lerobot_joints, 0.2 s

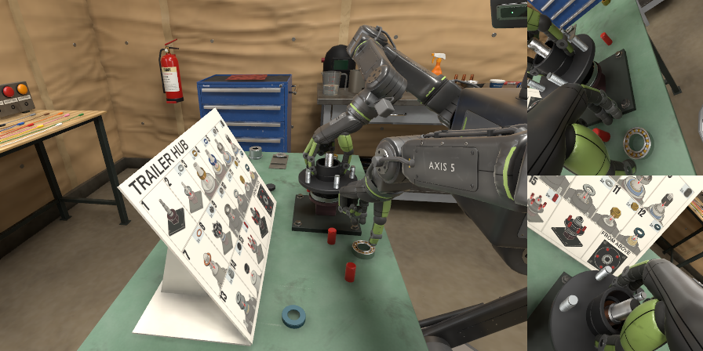R joints 124 25 -102 127 -101 81 -78, 389 -34 129, 1 -1 -100, 100 2 1, 50, tips 15 14 125, 24 78 126, 5 79 126, -10 42 56, -22 41 51. L joints -49 126 51 138 103 -34 -1, 313 104 64, 0 0 -100, -28 96 0, 53, tips 15 -13 125, 24 -81 125, 6 -81 126, -10 -40 66, -21 -39 60. Torso joints 322. Base. Camera 428 629 423, 16 -89 -43, -99 -17 -2
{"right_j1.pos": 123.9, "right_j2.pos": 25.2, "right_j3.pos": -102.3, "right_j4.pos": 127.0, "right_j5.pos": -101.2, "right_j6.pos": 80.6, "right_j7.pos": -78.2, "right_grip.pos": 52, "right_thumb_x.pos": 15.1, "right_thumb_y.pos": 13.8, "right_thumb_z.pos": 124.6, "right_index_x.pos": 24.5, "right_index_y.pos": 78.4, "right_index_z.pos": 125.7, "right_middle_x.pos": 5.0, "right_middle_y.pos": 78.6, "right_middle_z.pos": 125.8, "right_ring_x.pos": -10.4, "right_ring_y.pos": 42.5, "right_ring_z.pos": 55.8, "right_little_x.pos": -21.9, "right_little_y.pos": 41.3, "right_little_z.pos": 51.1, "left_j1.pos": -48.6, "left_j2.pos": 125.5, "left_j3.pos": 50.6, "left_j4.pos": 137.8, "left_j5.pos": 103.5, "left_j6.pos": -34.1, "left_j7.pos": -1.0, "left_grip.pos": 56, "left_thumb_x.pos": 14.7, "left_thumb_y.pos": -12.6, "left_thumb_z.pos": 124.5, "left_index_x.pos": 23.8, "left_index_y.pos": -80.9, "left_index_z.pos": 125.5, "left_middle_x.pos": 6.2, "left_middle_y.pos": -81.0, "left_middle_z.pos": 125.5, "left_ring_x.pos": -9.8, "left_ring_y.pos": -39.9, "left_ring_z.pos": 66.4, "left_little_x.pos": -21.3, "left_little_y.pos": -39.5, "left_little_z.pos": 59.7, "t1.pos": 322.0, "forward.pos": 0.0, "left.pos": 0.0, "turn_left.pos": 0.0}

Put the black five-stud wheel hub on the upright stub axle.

{"right_j1.pos": 123.6, "right_j2.pos": 25.1, "right_j3.pos": -102.2, "right_j4.pos": 126.9, "right_j5.pos": -101.5, "right_j6.pos": 80.7, "right_j7.pos": -78.1, "right_grip.pos": 36, "right_thumb_x.pos": 18.2, "right_thumb_y.pos": 54.6, "right_thumb_z.pos": 111.7, "right_index_x.pos": 22.1, "right_index_y.pos": 57.1, "right_index_z.pos": 121.4, "right_middle_x.pos": 5.2, "right_middle_y.pos": 58.1, "right_middle_z.pos": 119.1, "right_ring_x.pos": -10.6, "right_ring_y.pos": 42.7, "right_ring_z.pos": 55.5, "right_little_x.pos": -21.2, "right_little_y.pos": 40.5, "right_little_z.pos": 51.8, "left_j1.pos": -48.7, "left_j2.pos": 125.5, "left_j3.pos": 50.6, "left_j4.pos": 137.8, "left_j5.pos": 103.4, "left_j6.pos": -34.0, "left_j7.pos": -1.0, "left_grip.pos": 56, "left_thumb_x.pos": 14.9, "left_thumb_y.pos": -12.3, "left_thumb_z.pos": 124.5, "left_index_x.pos": 23.9, "left_index_y.pos": -80.7, "left_index_z.pos": 125.5, "left_middle_x.pos": 6.3, "left_middle_y.pos": -81.3, "left_middle_z.pos": 125.5, "left_ring_x.pos": -9.9, "left_ring_y.pos": -39.9, "left_ring_z.pos": 66.5, "left_little_x.pos": -20.5, "left_little_y.pos": -39.5, "left_little_z.pos": 59.0, "t1.pos": 322.5, "forward.pos": 0.0, "left.pos": -0.1, "turn_left.pos": 0.0}
